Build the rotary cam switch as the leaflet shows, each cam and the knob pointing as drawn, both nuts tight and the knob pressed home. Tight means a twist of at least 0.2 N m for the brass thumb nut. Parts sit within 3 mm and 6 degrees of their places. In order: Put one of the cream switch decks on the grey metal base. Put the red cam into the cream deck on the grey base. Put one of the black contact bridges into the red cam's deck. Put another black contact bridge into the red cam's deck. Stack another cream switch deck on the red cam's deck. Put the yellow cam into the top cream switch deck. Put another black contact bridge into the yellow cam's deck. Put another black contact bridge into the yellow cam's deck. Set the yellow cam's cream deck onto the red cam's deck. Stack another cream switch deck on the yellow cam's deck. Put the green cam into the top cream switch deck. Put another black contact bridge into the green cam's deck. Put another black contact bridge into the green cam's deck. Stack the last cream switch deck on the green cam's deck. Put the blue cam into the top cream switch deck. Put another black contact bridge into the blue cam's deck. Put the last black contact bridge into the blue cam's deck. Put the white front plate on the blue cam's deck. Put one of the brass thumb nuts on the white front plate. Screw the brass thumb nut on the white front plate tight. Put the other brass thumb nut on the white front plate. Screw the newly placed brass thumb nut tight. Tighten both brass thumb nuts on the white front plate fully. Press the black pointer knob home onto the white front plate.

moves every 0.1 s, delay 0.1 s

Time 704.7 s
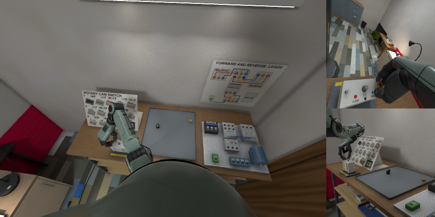C552 R409709343501600499427500432017t519538648i531574650m508574650r486551568e470647293

R500501500501513500500
R501500500500513500500
R501500500500513500500
R500501500500513500500
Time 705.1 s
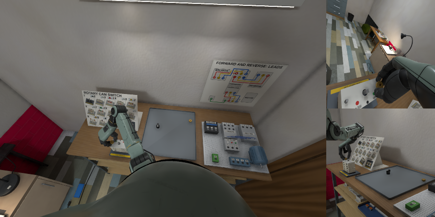C552 R409709343501600499414500449017t519538648i531574650m508574650r486551568e474652287

R501500500500514500500
R501500500500514500500
R500501500500514500500
R501501500500514500500
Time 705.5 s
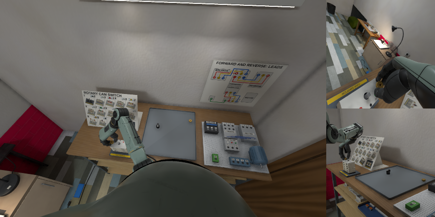C552 R409709343501600498406501466017t519538648i531574650m508574650r486551568e477654283

R501500500501514500500
R501500500501515500500
R501500500500515500500
R500500500500515500500
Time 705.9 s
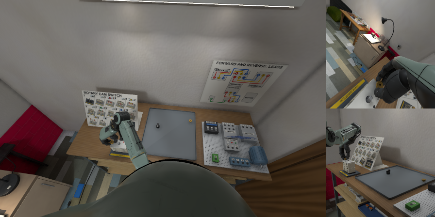C552 R409709343501600498400501491017t519538648i531574650m508574650r486551568e481658275

R500500500501515500500
R501500500501515500500
R500500500500515500500
R500500500500516500500t503513496i499493498
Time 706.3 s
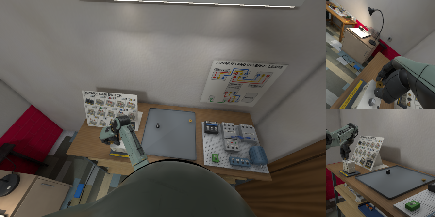C552 R409709343500600499401501511017t519538648i531574650m508574650r486551568e483660270

R501500500500516500500
R500500500501515500500
R500500499501515500500
R500500499500516500500
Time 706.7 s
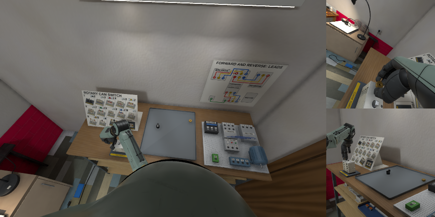C552 R409709343500600498406501535017t520538648i531574650m508574650r486551568e485661265

R500500500500516500500
R500500499500516500500
R500500499500516500500
R500500500501516500500
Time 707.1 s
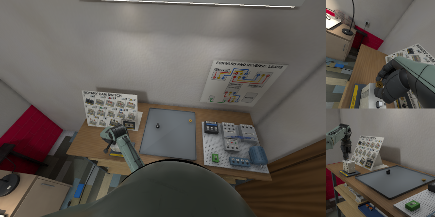C552 R409709343499600498418501557017t520538648i531574650m508574650r486551568e486662260

R500500499501516500500
R500500499500515500500
R500500499500515500500
R500500499500516499500
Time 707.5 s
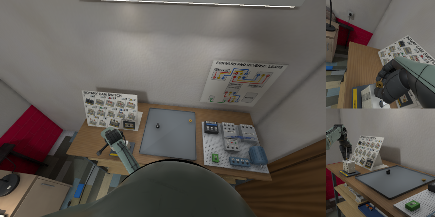C552 R409709343499600499434500575017t520538648i531574650m508574650r486551568e487663257

R499500499500516499500
R499500499500516500500t501513496
R500500499500515500500
R500500499500515500500
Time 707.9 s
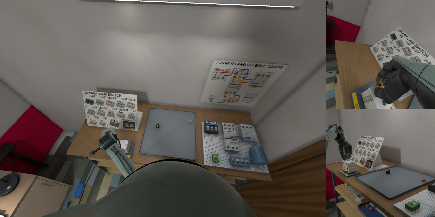C552 R409709343499600499455500589017t520538648i531574650m508574650r486551568e486663256

R499500500500515499500
R499500500500515499500
R500500499500515500500
R500500499500515500500
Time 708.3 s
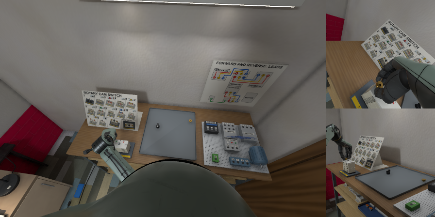C552 R409709343499600500477500597017t520538648i531573650m508574650r486551568e484663257

R499500500500515500500
R499500500499515499500
R499500499499514499500
R499500499500514500500
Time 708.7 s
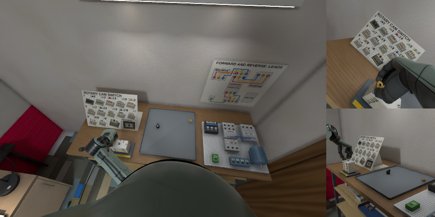C552 R409709343499600500500500600017t520538648i531573650m508574650r486551568e480662258

R499500500500514500500
R499500500500514500500
R499500499500514500500
R500500500499513499500
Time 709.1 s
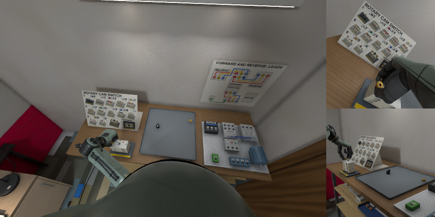C552 R409709343498600500522500598017t519538648i531573650m508574650r486551568e475661261

R499500500499513499500
R499500500500513500500
R500500500500512500500
R499500500499512500500
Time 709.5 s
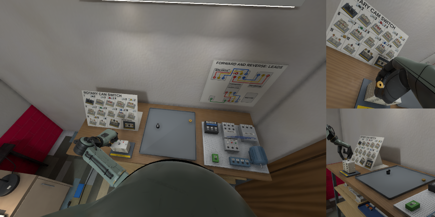C552 R409709343499600501541500591017t519538648i531573650m508574650r486551568e470659263

R499500500499512500500
R499500500500512500500
R499500500500511500500
R500500500499511500500
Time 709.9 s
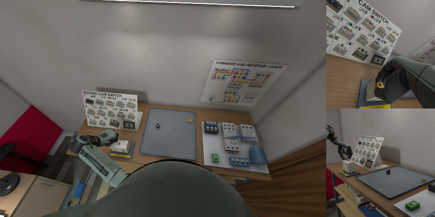C552 R409709343499600501558500582017t519538648i531573650m508574650r486551568e465657266

R500500500499511500500
R499500500500510500500
R499500500500510500500
R499500500500510500500t502511497m500493497
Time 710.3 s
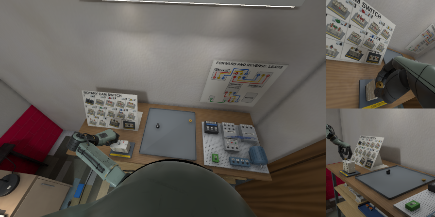C552 R409709343499600501570500571017t520538648i531573650m508574650r486551568e461654269

R499500500499509500500t502512497i498493498m500492497
hold
R499500500500501500500
hold
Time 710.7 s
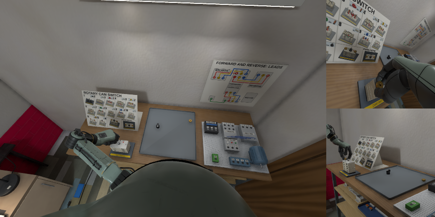C552 R409709343499600501579500562017t520538648i530573650m508574650r486551568e458652271

hold
R499499500
R499498500
R499497500
